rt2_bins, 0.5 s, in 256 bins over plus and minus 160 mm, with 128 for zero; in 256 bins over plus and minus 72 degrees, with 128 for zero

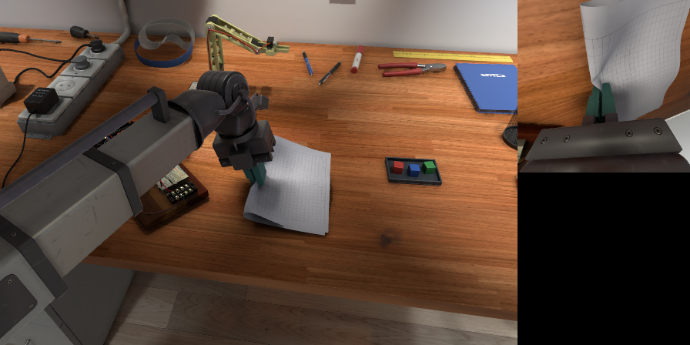R 605 -298 772, 0 -28 -96, 0 -96 28, 2. Camera 87 -398 1290, 70 13 -70, 17 -99 -2

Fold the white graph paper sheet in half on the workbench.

0 128 105 152 94 128 128 242
